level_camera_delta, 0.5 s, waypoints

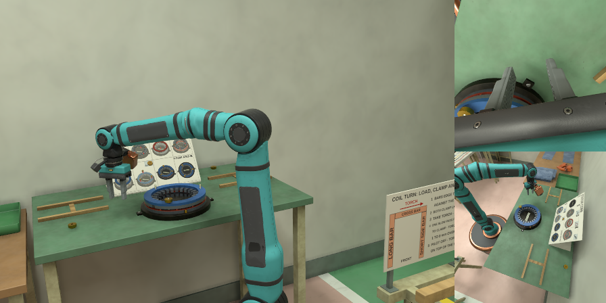R -433 532 1542, 1 100 0, -94 1 34, 43. Base. Camera 641, -1 24 97, 100 5 0

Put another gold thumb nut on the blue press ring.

R374526479499371501500 B500500500
